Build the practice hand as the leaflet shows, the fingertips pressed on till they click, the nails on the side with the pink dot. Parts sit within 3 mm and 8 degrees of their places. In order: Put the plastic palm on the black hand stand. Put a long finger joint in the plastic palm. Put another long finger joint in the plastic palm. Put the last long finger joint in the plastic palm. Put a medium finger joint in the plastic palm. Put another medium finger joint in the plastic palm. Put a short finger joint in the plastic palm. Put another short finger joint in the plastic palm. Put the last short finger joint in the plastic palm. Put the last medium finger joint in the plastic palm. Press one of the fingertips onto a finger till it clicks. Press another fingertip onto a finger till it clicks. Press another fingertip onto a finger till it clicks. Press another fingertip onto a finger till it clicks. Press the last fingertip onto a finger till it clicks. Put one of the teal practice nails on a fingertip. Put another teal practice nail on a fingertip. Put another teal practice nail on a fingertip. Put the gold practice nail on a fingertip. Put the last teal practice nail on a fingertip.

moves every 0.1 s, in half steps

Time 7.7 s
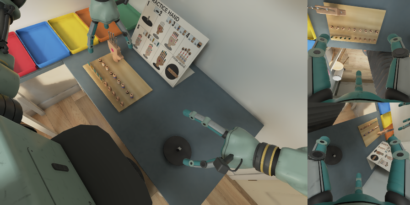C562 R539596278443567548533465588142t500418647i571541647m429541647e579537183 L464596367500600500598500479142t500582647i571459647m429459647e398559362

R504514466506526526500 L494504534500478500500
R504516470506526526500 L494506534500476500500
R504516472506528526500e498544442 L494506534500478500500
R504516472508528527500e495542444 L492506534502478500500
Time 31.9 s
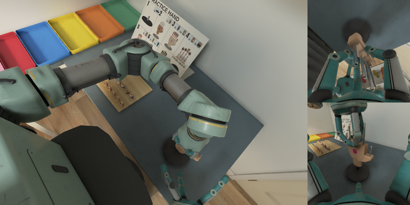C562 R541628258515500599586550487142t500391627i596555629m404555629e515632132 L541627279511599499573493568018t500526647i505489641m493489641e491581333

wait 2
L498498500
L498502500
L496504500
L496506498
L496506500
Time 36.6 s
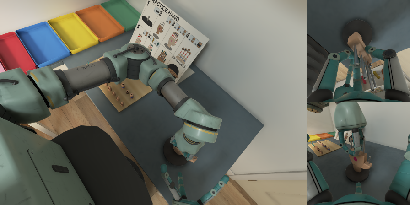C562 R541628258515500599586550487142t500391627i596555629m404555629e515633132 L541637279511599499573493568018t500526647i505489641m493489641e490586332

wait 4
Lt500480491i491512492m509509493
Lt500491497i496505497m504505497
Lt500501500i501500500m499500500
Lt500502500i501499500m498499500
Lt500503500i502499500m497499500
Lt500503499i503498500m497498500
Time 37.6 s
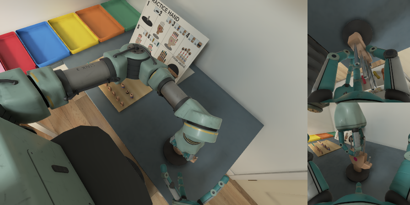C562 R541628258515500599586550487142t500391627i596555629m404555629e515633132 L541636279511599499573493568023t500529647i506487642m491487641e490586332

Lt500510500i516494503m486495503
Lt500518499i527491504m476491504
Lt500518500i529490504m472490504
Lt500510500i522493503m479492503
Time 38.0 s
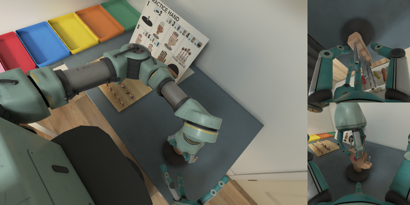C562 R541628258515500599586550487142t500391627i596555629m404555629e515633132 L541636279511599499573493568060t500545646i528480645m472480645e490586332

Lm487496501
Li506498500
Li503499500
hold
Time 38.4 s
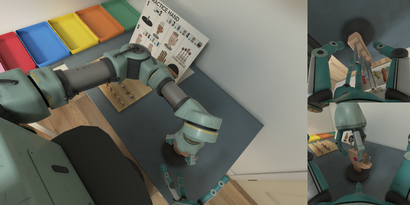C562 R541628258515500599586550487142t500391627i596555629m404555629e515633132 L541637279511599499573493568079t500548647i541476647m459476646e490586332

hold
L496496500
L496494500500500502500
L496482500
L498470502500502504500
L500456502500502506500
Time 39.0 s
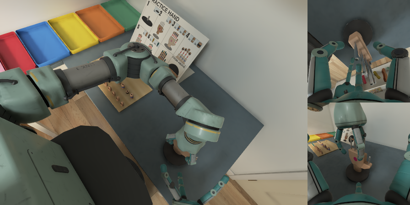C562 R541628258515500599586550487142t500391627i596555629m404555629e515633132 L541634279509600499573494568079t500548647i541476647m459476646e490584332

L500446502500502506500
L498438500500502508500
L498436498502502508500
L498440498502502508500
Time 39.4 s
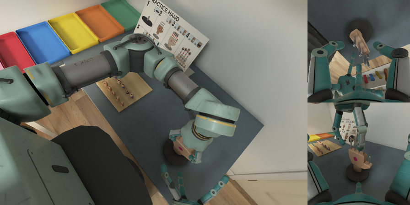C562 R541628258515500599586550487142t500391627i596555629m404555629e514633132 L541624279504600499574498567079t500548647i541476647m459476646e493575332

L498448500502502506500
L498456502
L496466502500500504500
L498474502500500504500
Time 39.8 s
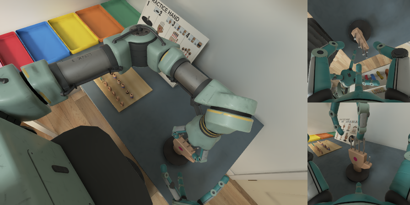C562 R541628258515500599586550487142t500391627i596555629m404555629e514633132 L541615279501600499575500566079t500548647i541476647m459476646e494568330

L498484500
hold
L498496500
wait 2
Lt500502501i502499501m498499501
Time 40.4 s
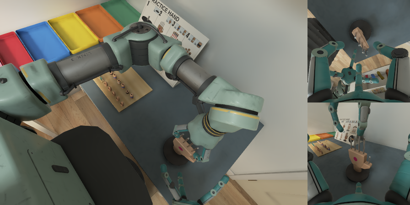C562 R541628258515500599586550487142t500391627i596555629m404555629e514633132 L541614279500600499575501566079t500548647i541476647m459476646e494566330

Lt500510502i509495502m491495502
Lt500522502i519489502m481489502
Lt500527500i525486500m475485500
Lt500523498i522488498m478487498
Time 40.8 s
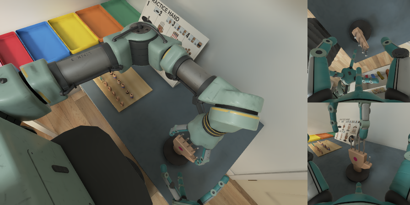C562 R541628258515500599586550487142t500391627i596555629m404555629e514633132 L541614279500600499575501566127t500572649i562464649m438464649e494566330

Lt500514498
Lt500507498
hold
hold
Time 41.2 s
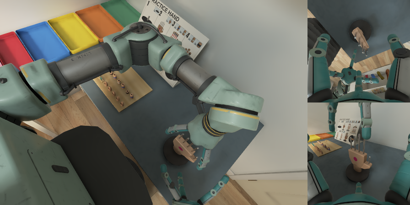C562 R541628258515500599586550487142t500391627i596555629m404555629e514633132 L541614279500600499575501566142t500582646i571459647m429459647e494566330

hold
L492496506500498500500t500487500i493504499m507504500
L487494511500496500500i490506499m510506500
L479492521500490500500t500488500i491505499m510506500
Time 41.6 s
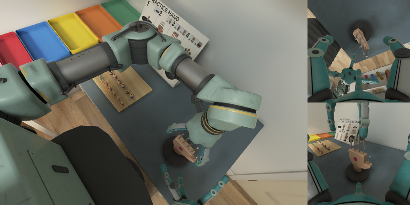C562 R541628258515500599586550487142t500391627i596555629m404555629e514633132 L540613280500600499574501567127t500570647i563464647m437464647e494566331

L470492530500486500500t500493500i491505500m509505500
L461492544500480500500t500495500i489506500m510505500
L455492553500476500500t500495500i489506500m510506500
L446492563500472500500t500495500i490506500m509506500e447512553
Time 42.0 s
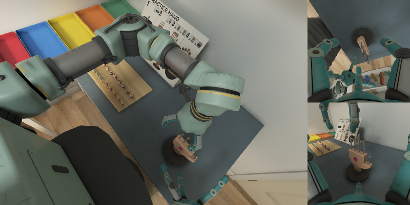C562 R541628258515500599586550487142t500391627i596555629m404555629e514633132 L533612288500600499564501577106t500564647i551470647m448470647e487566338

L438492570500468500500t500494500i490506500m509506500e436514558
Re504500502 L429498580500464500500t500493500i489506500m510506500e422518563
L423502587500462500500t500492500i490506500m510505500e412518565
L423510587500460500500t500491500i490506500m510506500
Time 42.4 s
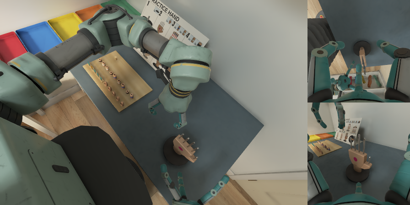C562 R541628258515500599586550487142t500391627i596555629m404555629e515633132 L520612304500600499544501590083t500555647i540477647m459476647e473569350

L427516584500460502500t500491500i490506500m510506500
L433524580500460502500t500492500i490506500m511506500
L433534580502462502500t500489500i490505500m511506500
L431538578502462500500t500488500i495502500m505503500
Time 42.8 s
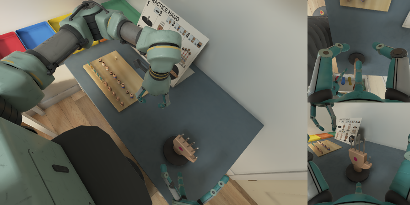C562 R541628258515500599586550487142t500391627i596555629m404555629e515633132 L507618319500600499520501598057t500543647i529483647m471483647e455574359

L427538578502462500500t500488500i496502500m505503500
L427540578500460500500t500491500i499501500m501501500
L431544578500460500500t500495498i491506497m510505497
L440552572500462500500t500497500i499501500m501501500
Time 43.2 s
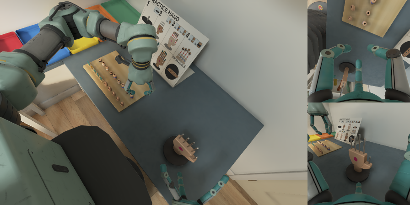C562 R541628258515500599586550487142t500391627i596555629m404555629e515633132 L494626334501600499494501600042t500533646i524486646m476486646e435580364

L448558565502466500500t500494499i494504498m507504498
L459566550502476500500t500488497i488507495m512507495
L470572536t500499500i500499500m500499500
L481570521500496500500i506496502m494496502
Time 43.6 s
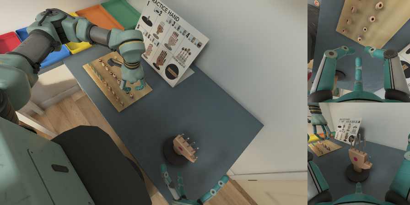C562 R541628258515500599586550487142t500391627i596555629m404555629e515633132 L487639343500600500480500598029t500526645i518490644m482490644e421587364

L487564513
L492552508t500502501i506497502
L494540504
L496528500m499500500
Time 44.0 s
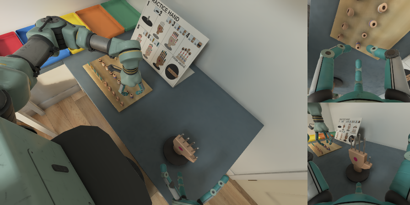C562 R541628258515500599586550487142t500391627i596555629m404555629e515633132 L486649345500600500480500598043t500530646i526485647m475485647e418592362

L498518498
L498508498
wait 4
L500498498
hold
hold
L500500498t500495500i496502500m504503500
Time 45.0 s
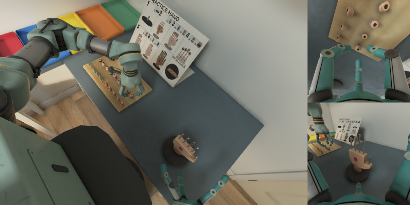C562 R541628258515500599586550487142t500391627i596555629m404555629e515633132 L486651345500600500480500598043t500530646i526485647m474485647e418594362

L500506498
L500516496i496503500m505502500
L498524496t500497499i495503498m505502498
L498526496500502502500t500491497i488507495m512507495
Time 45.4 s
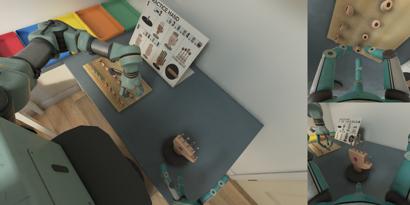C562 R541628258515500599586550487142t500391627i596555629m404555629e515633132 L486654344500600500480500598033t500525646i521488646m479488646e418596361

L498522496t500497499i496502498m504503498
L498516498t500493498i492505497m508505497
L496510498t500504502i506496503m494496503
Lt500504502
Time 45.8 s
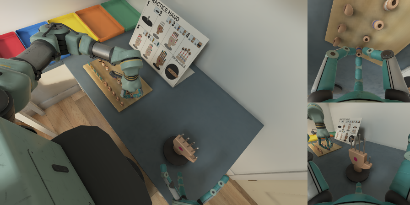C562 R541628258515500599586550487142t500391627i596555629m404555629e515633132 L486658344499600500481500598018t500519645i514492644m486492644e418597361

L498500498m493496503
Li503498501
hold
hold
Lt500495500i496502500m504502500
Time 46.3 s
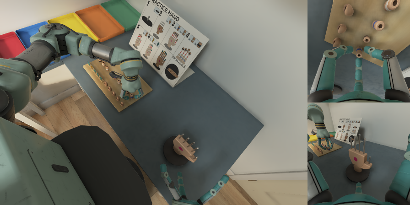C562 R541628258515500599586550487142t500391627i596555629m404555629e515633132 L486658344499600500481500598031t500524647i521488646m480488646e418598360

hold
Lt500495500i496502500
Lt500495500i496503500m504502500
Lt500495500i496503500m504502500
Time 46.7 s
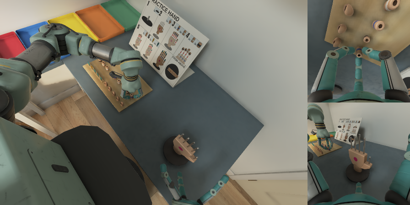C562 R541628258515500599586550487142t500391627i596555629m404555629e515633132 L486658344499600500481500598020t500517647i516491646m484491647e418598360

Lt500495500m504502500
Lt500495500i496502500m504503500
Lt500495500i496502500m504503500
Lt500500499i496502500m500501500
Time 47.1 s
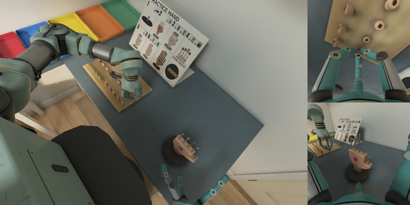C562 R541628258515500599586550487142t500391627i596555629m404555629e515633132 L486658344500600500481500598013t500513648i513493647m487492648e418598361

Lt500496498i496502498m505503497
Lt500492496i492505495m510506494
Lt500488494i488507492m515508491
Li487507492
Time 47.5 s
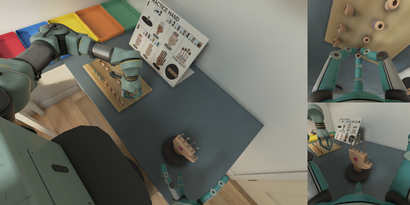C562 R541628258515500599586550487142t500391627i596555629m404555629e515633132 L486658344499600500481500598011t500512646i512494646m487492646e418598360

Li488507493
L498494498m514509492
L500490498
L498484500
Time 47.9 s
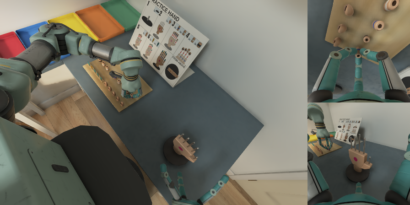C562 R541628258515500599586550487142t500391627i596555629m404555629e515633132 L486657344499600500481500598010t500512646i511494646m487492646e418597361

L498476498
L496464498
L498452498
L502440498
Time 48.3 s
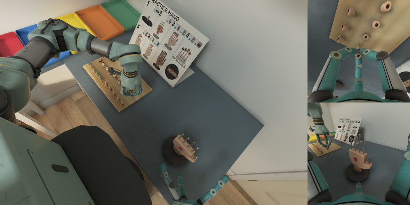C562 R541628258515500599586550487142t500391627i596555629m404555629e515633132 L485651344500600500481500598010t500512646i511494646m487492646e418594362

L504430496
L509420489
L513414481
L526414468
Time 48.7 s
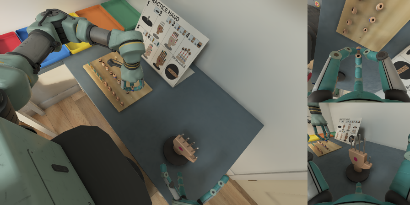C562 R541628258515500599586550487142t500391627i596555629m404555629e515633132 L488636342500600500481500598010t500512646i511494646m487492646e421587363

L541414452
L554422439i488505493
L562432432
L564440428
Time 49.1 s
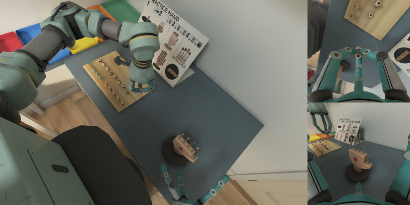C562 R541628258515500599586550487142t500391627i596555629m404555629e515633132 L498622331499600500481500598010t500512646i511493646m487492646e436580364

L564442428
L565444426e604460472
Re502496502 L567446422
L569448420
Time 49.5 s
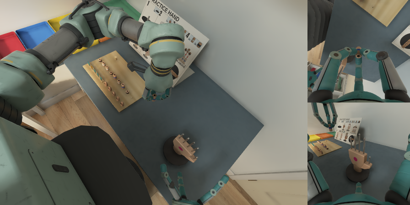C562 R541628258515500599586550487142t500391627i596555629m404555629e514633132 L511612317499600500481500598010t500512646i511493646m487492646e456573359

L569452420
L569458422e589456449
L569462422500498498500e585458445
L567468424e582470441
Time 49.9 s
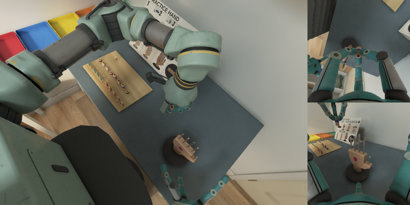C562 R541628258515500599586550487142t500391627i596555629m404555629e514633132 L525604302499600500480500598010t500512646i511494646m487492646e474565349

L563480422500500498500
L558492427
L554500435
L549502445
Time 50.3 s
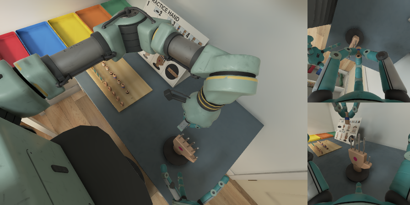C562 R541628258515500599586550487142t500391627i596555629m404555629e515632132 L536603288499600500480500598010t500512646i511494645m487492646e488562338

L543504451
L535506456
L528506460
L522508467
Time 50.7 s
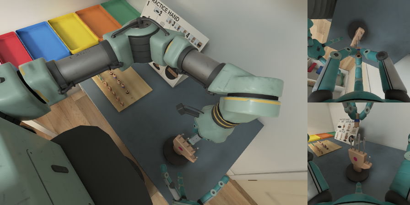C562 R541628258515500599586550487142t500391627i596555629m404555629e514632132 L544605280499600500480500598010t500512646i511494645m487492646e495563329

L515512479
L507514488
L500512496
hold
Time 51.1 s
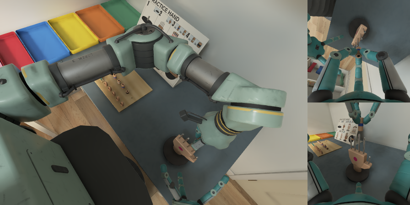C562 R541628258515500599586550487142t500391627i596555629m404555629e514632132 L545608278500600500480500598010t500512646i511494645m487492646e497564326

hold
L498498500
L498498500
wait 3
Lt499490495i489505494m514510491
L494498502
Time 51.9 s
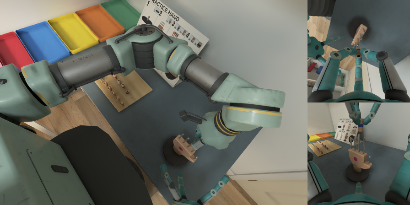C562 R541628258515500599586550487142t500391627i596555629m404555629e514632132 L546608278500600500480500598010t500512646i511494645m487492646e497565326

hold
hold
hold
L496498500
L494500500500500498500
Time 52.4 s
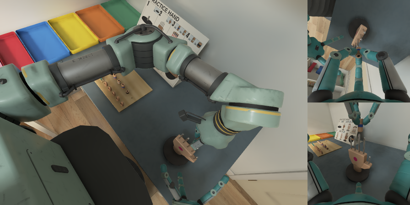C562 R541628258515500599586550487142t500391627i596555629m404555629e514632132 L545608278500600500480500598010t500512646i511493645m487493646e497565326

L490504499498500496500
L488506499
L490504501498500496500
hold
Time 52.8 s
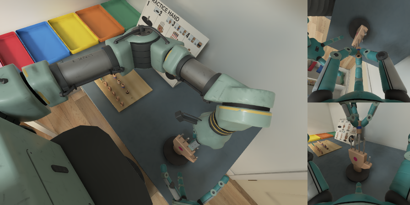C562 R541628258515500599586550487142t500391627i596555629m404555629e514632132 L544609278502600499480501598010t500512646i511493645m487493646e496567328

L494500502
Lt499490495i490505495m515509491
L496498500t499490495
Lt499490495
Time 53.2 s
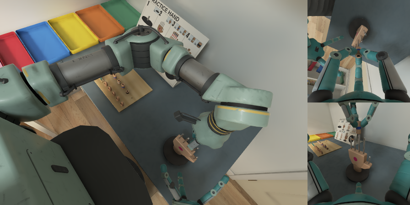C562 R541628258515500599586550487142t500391627i596555629m404555629e514632132 L544610278503600499480501598010t500512646i511493646m487492646e495567328

Lt499490496
Lt499490496
Lt499490495
Lt499490495
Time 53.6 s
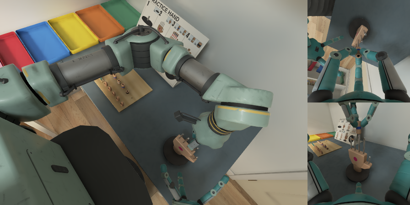C562 R541628258515500599586550487142t500391627i596555629m404555629e514632132 L544609278502600499480501598010t500512647i511493646m487492646e496567328

Lt499490495
Lt499491495
Lt499491495
Lt499490495
Lt499490495
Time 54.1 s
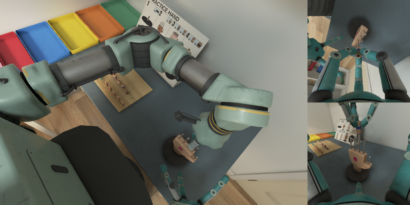C562 R541628258515500599586550487142t500391627i596555629m404555629e514632132 L544609278502600499480501598010t500512646i511493646m487492646e496567328

Lt499490495
Lt499490495
Lt499490495
Lt499490495
Lt499490495
Lt499490495
L496498498t499490495
Lt499490495
L498496498t499490495i490504495
L498498498t499491495
L498500498t499491495
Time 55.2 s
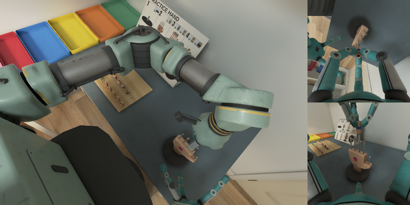C562 R541628258515500599586550487142t500391627i596555629m404555629e514632132 L544609278502600499480501598010t500512646i511493646m487492646e496567328

L496502500t499490495
L496502500t499490495
L496506500t499491495
L498508500t499491495
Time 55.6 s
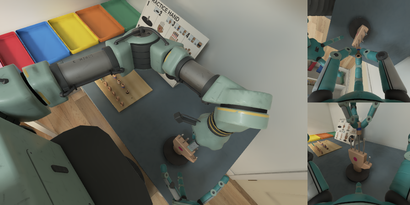C562 R541628258515500599586550487142t500391627i596555629m404555629e514632132 L544610278503600499480501598010t500512646i511493646m487492646e496568328

L498508500t499491495m515510490
L498508500t499491495
L496508500t499491495
L496508500t499490496m515509491
